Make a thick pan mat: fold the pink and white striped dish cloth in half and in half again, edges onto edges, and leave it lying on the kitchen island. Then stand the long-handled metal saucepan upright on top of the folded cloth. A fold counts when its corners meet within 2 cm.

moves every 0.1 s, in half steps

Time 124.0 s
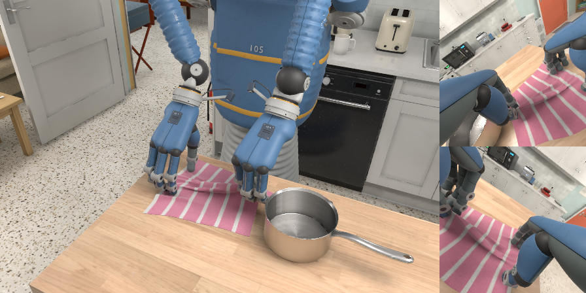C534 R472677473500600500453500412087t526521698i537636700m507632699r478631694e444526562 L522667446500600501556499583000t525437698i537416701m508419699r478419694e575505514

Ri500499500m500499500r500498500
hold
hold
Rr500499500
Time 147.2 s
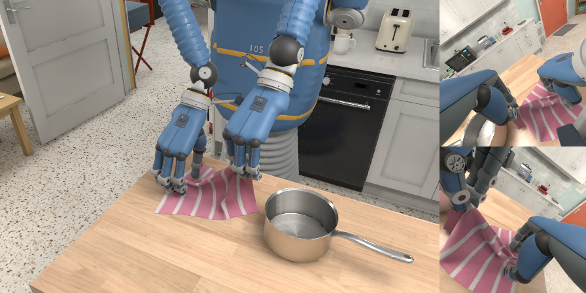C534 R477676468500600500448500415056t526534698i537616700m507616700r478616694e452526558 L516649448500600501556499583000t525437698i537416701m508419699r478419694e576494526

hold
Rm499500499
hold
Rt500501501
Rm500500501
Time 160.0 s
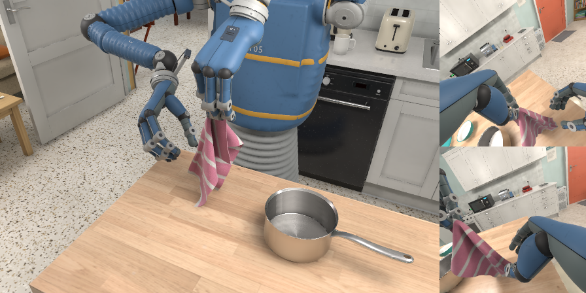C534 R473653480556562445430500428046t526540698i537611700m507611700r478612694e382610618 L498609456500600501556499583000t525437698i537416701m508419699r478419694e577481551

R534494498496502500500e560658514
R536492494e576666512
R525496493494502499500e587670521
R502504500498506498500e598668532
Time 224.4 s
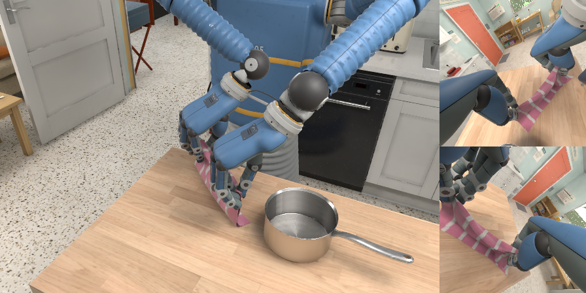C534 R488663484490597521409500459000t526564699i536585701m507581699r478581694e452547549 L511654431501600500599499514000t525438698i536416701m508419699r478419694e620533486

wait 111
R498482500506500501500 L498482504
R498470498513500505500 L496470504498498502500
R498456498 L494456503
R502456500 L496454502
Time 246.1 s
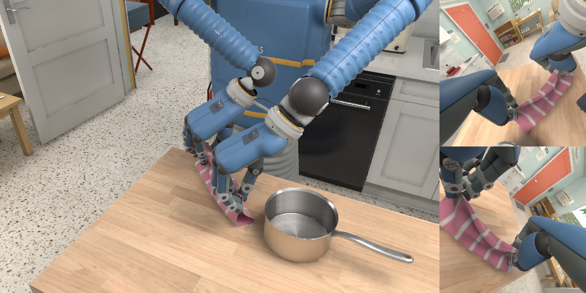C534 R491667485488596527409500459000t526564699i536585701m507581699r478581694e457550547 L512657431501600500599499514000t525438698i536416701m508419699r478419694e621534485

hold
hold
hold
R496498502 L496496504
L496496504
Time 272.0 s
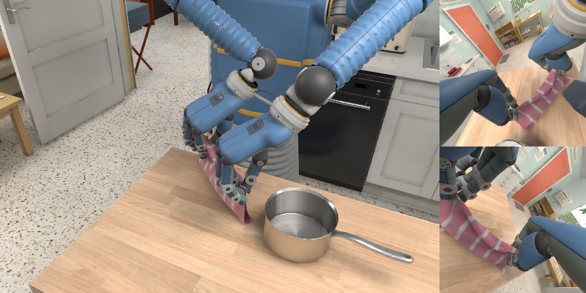C534 R490661484488596527408500460000t526564699i536585701m507581699r478581694e457546548 L513652432500600501599500514000t525438698i536416701m508419699r478419694e624531487

R480516498 L480514498
R486518499 L488516499
R490514501 L494514501
hold
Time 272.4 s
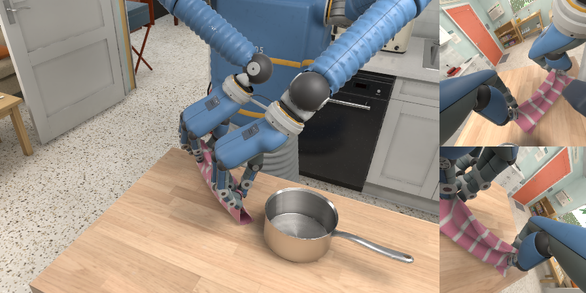C534 R488664484488596527408500460000t526564699i536585701m507581699r478581694e456548548 L511654431500600500599500514000t525438698i536416701m508419699r478419694e621533486

hold
R498498502
hold
hold
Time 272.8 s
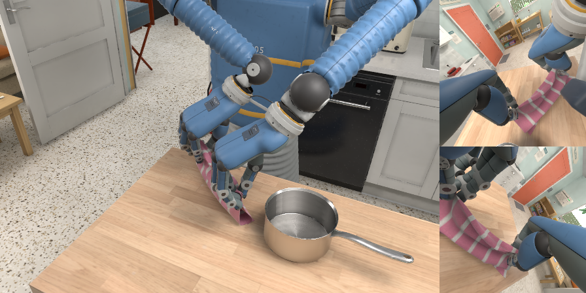C534 R487664484488596527408500460000t526564699i536585701m507581699r478581694e455548548 L511655431500600500599500514000t525438698i536416701m508419699r478419694e621533486

hold
hold
L498496504
hold
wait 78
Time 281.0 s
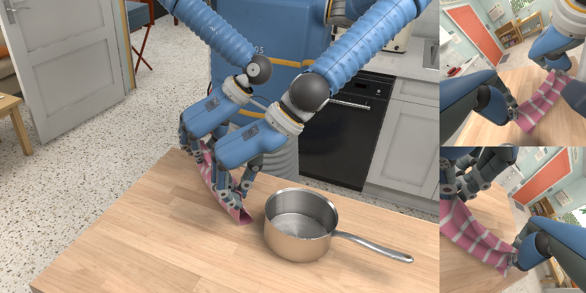C534 R487664483488596527408500460000t526564699i536585701m507581699r478581694e456549548 L511655431500600500599500514000t525438698i536416701m508419699r478419694e621533486

hold
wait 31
R494494503 L494496501
R490494501500498500500 L488494499
R482492498 L477492496
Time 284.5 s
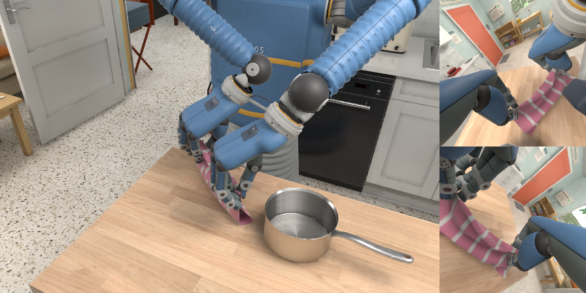C534 R487664483488596527409500459000t526564699i536585701m507581699r478581694e455548548 L510655431500600500599500514000t525438698i536416701m508419699r478419694e620534486

R477490494 L472490497
R473492493 L467492495498498500500
R473492493 L469494495
R475496495 L473494495
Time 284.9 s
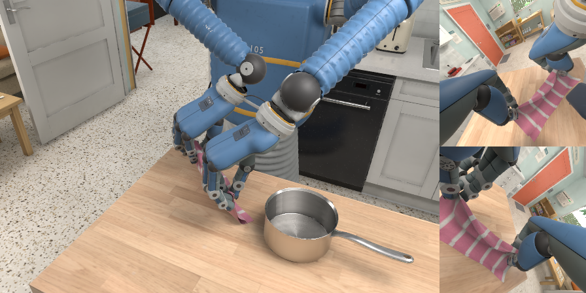C534 R483663482488596527409500459000t526564699i536585701m507581699r478581694e453547549 L506654429500600500599500514000t525438698i536416701m508419699r478419694e616534485

R482496498 L480496498
R488496499
Re494516497
hold
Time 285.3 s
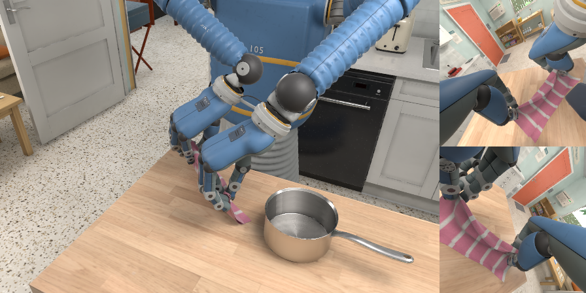C534 R481663481488596527409500459000t526564699i536585701m507581699r478581694e452547549 L504654429500600500599500515000t525438698i536416701m508419699r478419694e614534485

hold
hold
hold
L498496502
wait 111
R503500506 L505496506
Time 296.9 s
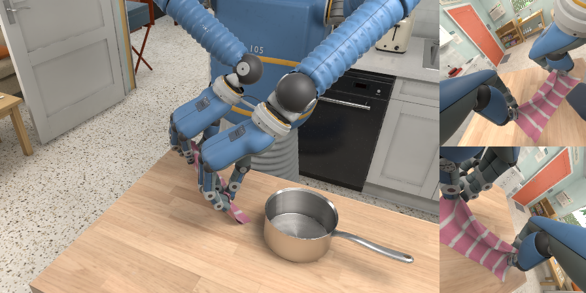C534 R481663481488596527409500459000t526564699i536585701m507581699r478581694e452548549 L504654428500600500599500515000t525438698i536416701m508419699r478419694e614535485

R509502507 L509498507
R515504508 L517500508
R519504510 L521502510500502500500
R521504512 L525504511
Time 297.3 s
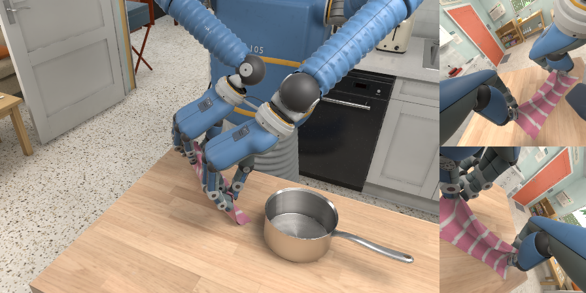C534 R483664482488596527409500459000t526564699i536585701m507581699r478581694e453548549 L506654429500600499599501514000t525438698i536416701m508419699r478419694e616534485

R523506512 L526504513502502498500
R525504511e513520491 L524504514
R525502511500502498500 L525500511
R525500511 L525500511
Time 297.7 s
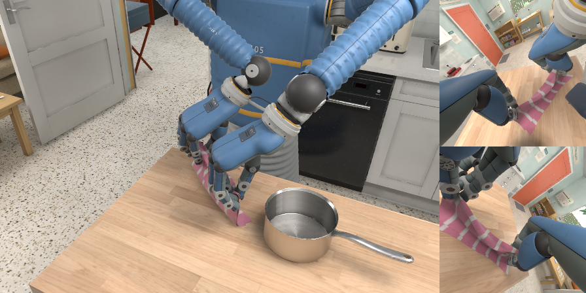C534 R487665483488596527409500459000t526564699i536585701m507581699r478581694e455549548 L510655431500600500599500514000t525438698i536416701m508419699r478419694e619534485

R523500512 L525498511
R521500512500500500500 L521498510
R515500510 L517496508
R509498507
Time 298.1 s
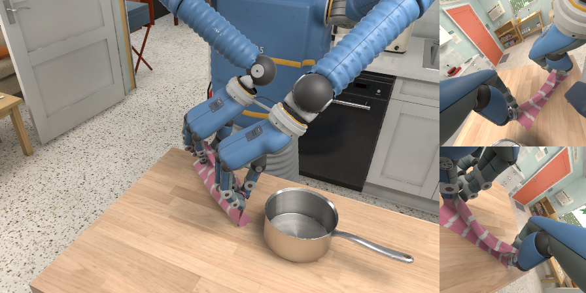C534 R491665484488596526409500459000t526564699i536585701m507581699r478581694e457549547 L514656432500600500599500514000t525438698i536416701m508419699r478419694e622533486

L505498506
hold
hold
hold
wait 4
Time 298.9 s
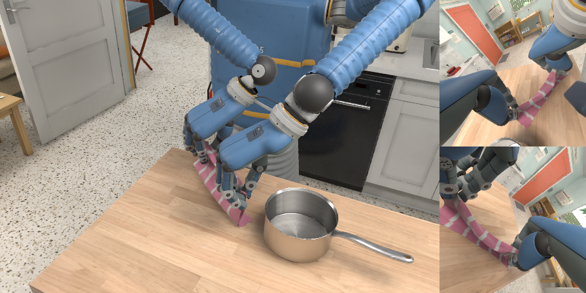C534 R491665484488596527409500459000t526564699i536585701m507581699r478581694e457549547 L514656432501600500599499514000t525438698i536416701m508419699r478419694e623533486

hold
hold
hold
hold
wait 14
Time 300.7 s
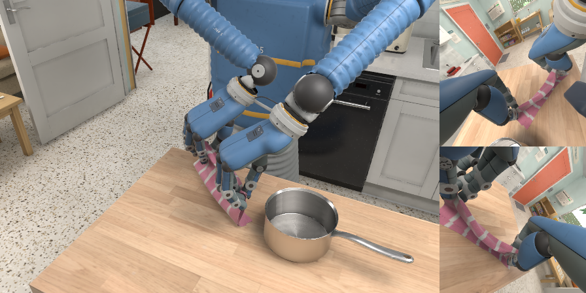C534 R491665484488596527409500459000t526564699i536585701m507581699r478581694e457549547 L514656432501600500599499514000t525438698i536416701m508419698r478419694e623533486

hold
hold
hold
hold
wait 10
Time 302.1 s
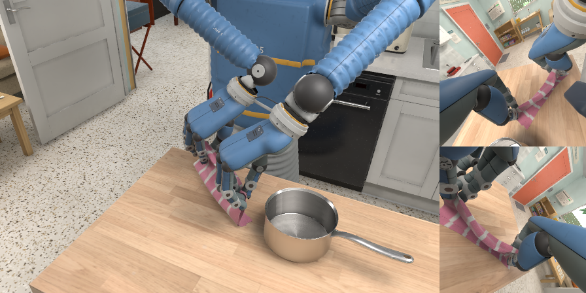C534 R491665484488596527409500459000t526564699i536585701m507581699r478581694e457549547 L514656432501600500599499514000t525438698i536416701m508419698r478419694e623533486

hold
hold
hold
hold
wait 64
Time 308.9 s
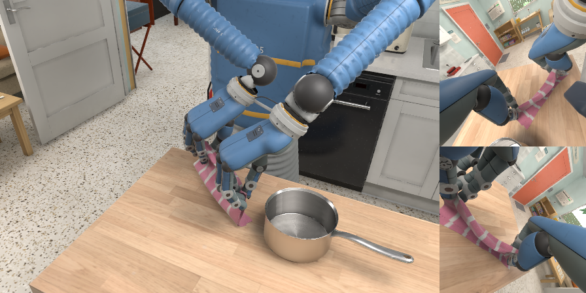C534 R491665484488596527409500459000t526564699i536585701m507581699r478581694e457549547 L514656432501600500599499514000t525438698i536416701m508419698r478419694e623533486

hold
hold
hold
hold
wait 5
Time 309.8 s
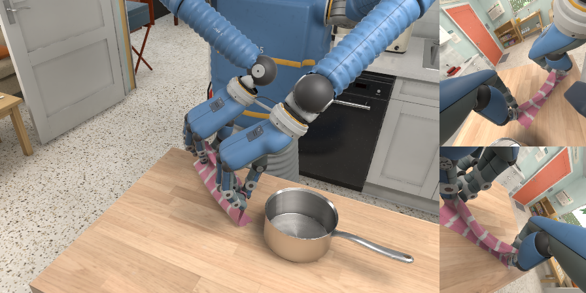C534 R491665484488596527409500459000t526564699i536585701m507581699r478581694e457549547 L514656432501600500599499514000t525438698i536416701m508419698r478419694e623533486

hold
R492498501498500496500 L486496499500500498500
R482498500497500492500 L471498495501500494500
R469498495497500488500 L451502489503500490500
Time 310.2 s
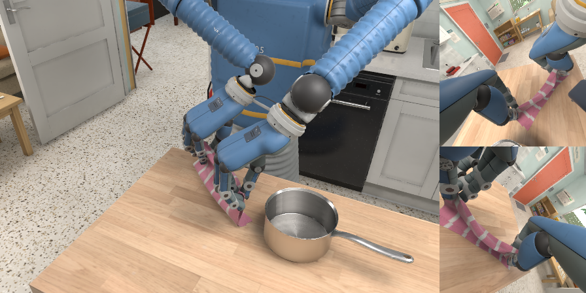C534 R490665484490596526409501459000t526564699i536585701m507581699r478581694e456549548 L512656431502600501599498514000t525438698i536416701m508419698r478419694e621533486

R459498494496500484500e443510514 L436506485505500485500
R455500491494500483500e435514517 L430512483504500483500
R455502491494502483500 L432520483502498482500
R455508493492502481500 L434526483502498484500
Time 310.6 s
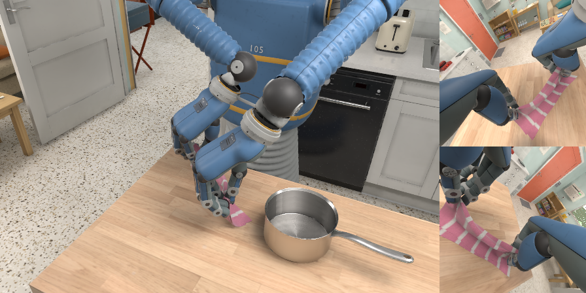C534 R483666482499597523409508459000t526564698i536585701m507581699r478581694e446549551 L502659428511599505598488513000t525438698i536416701m508419698r478419694e604536485

R459514494492502479500 L436530483502498484500
R459516494492502477500 L436532483502500484500
R459518494492502477500 L434532483502500484500
R457518494491504475500e423534532 L436534483502500482500
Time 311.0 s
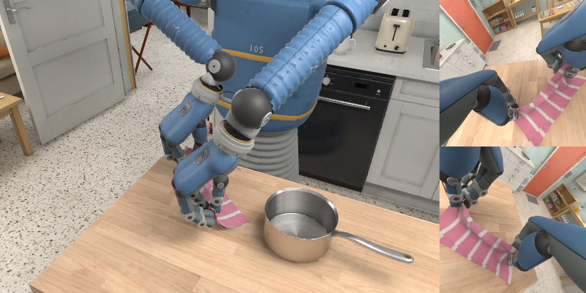C534 R478669480511598519410518459000t526564698i536585701m507581699r478581694e435550556 L493664425521597508597478513000t525438698i536416701m508419698r478419694e587544485

R457518494493504475500e427538532 L436534485502500482500
R459516494495504474500e427542534 L440534486500500484500
R463516494496504476500 L445534490501500486500
R469512495496504478500 L455530491499500488500
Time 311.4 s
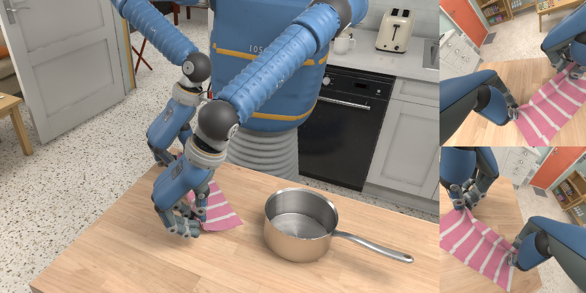C534 R473672479523596517412528460000t526564698i536585701m507581699r478581694e423555561 L485669422529595511595470512000t525438698i536416701m508419698r478419694e568559487

R474510497496502482500 L465524496499500492500
R484506500 L480514502
L492506505498500498500
hold
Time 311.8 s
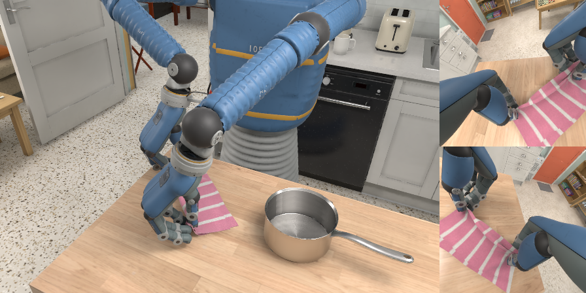C534 R470674478531594515415534461000t526564698i536585701m507581699r478581694e417557565 L479673421533594511593466512000t525438698i536416701m508419698r478419694e559572491

hold
hold
hold
hold
L507496511
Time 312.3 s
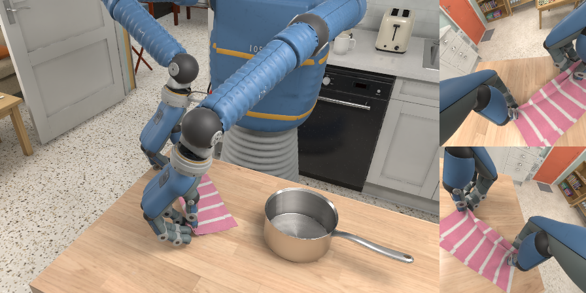C534 R470674478530594515414534461000t526564698i536585701m507581699r478581694e417557565 L479673421532594511593466512000t525438698i536416701m508419698r478419694e558573491

R502496502
R504496502
hold
hold
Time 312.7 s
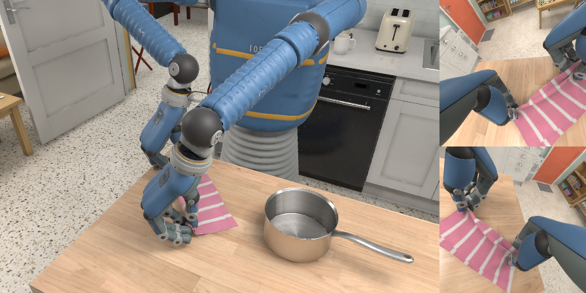C534 R470674478530594515415534461000t526564698i536585701m507581699r478581694e417557565 L479673421532594511593466512000t525438698i536416701m508419698r478419694e558572491

hold
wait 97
Rt503531487i500479491m501493496r500501500 Lt504469488i499520492m500505497r500499500
Rt502514494i501496498m500503499r500508500 Lt503485493i500507496m500496499r499492500
Rt500494498i500507498m500514500r501510499 Lt502504499i501491499m500485501r500490499
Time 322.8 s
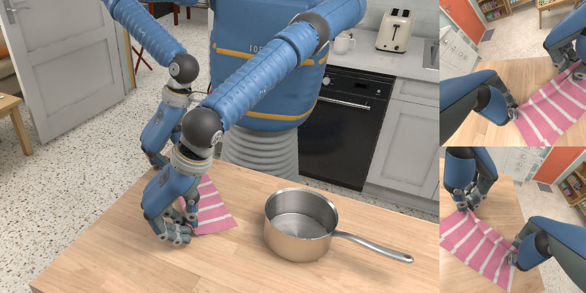C534 R470674478530594515415534461000t527565698i538587701m507582699r478583694e417557565 L479673421532594511593466512000t525437698i536415701m507418698r478417694e558572491

Rt499484500i499508497m500514499r500517500 Lt501513500i501484501m500484501r500483500
Rt499482501i499515499m500516501r500512500 Lt501516501i500483500m500485502
Rt500489501i500511500m500508501r500508500 L507496511t500510501i500491500m500493501r500491500
Rt500497501i500505501r500503500 Li500499499r500497500
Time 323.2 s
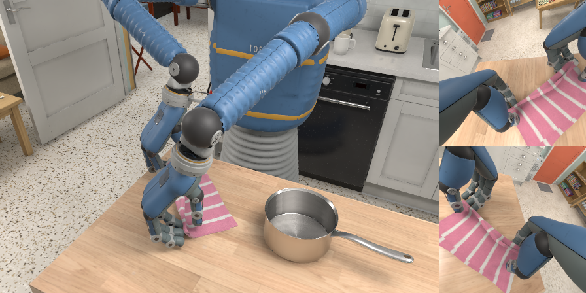C534 R470674478530594515415534461024t526550698i537599699m507599699r478599693e417557565 L479673421532594511593466512025t527450698i537399700m507400700r478401694e558572491

Rt500501500i500499500
Rt500501500
Lt500499500
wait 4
L509496507
L511496507
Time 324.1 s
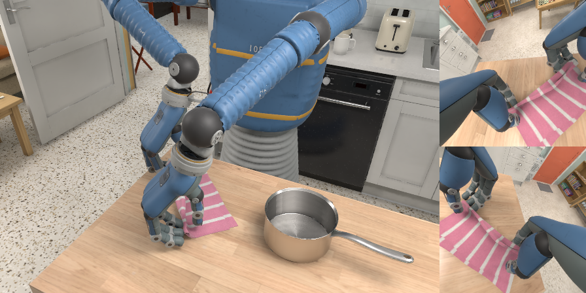C534 R470674478530594515414534461025t526549698i537600700m507600700r478601693e417557565 L479673421532594511593466512025t527451698i537400700m507399700r478399694e559571491

hold
hold
hold
hold
R485496495500502502500 L494486503497500506500
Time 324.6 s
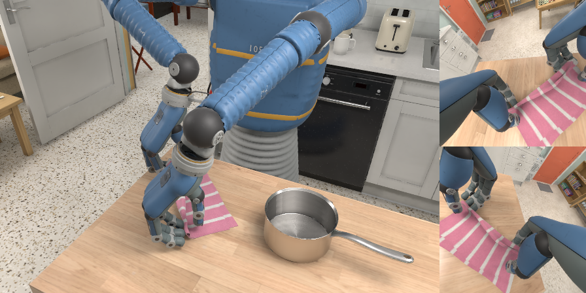C534 R470674478530594515414534461025t526549698i537600700m507600700r478601693e417557565 L480673421532594511593466512025t527451698i537400700m507399700r478399694e559571491

R467492489498502504500 L484474500493500515500
R446476484497502508500 L478450498492500521500
R438460482495502511500e493492509 L486430501492500523500
R451440491491502513500e495478511 L511426511494500519500
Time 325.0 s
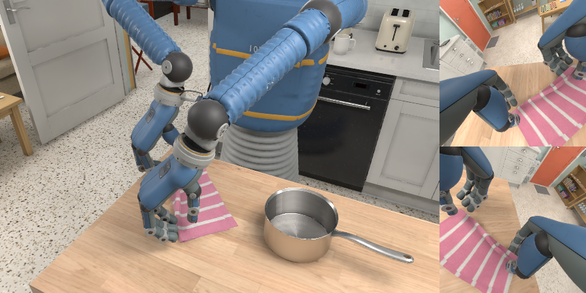C534 R462671475527595513413530461025t526549698i537600700m507600700r478601693e416555566 L476667420523597507596476513025t527450698i537400700m507399700r478399694e564564489

R478428500491502513500e503470508 L540434522
R518428516489502513500e512462503 L566454531
R553440527491502509500 L580470536
R578468536493500507500 L584492537
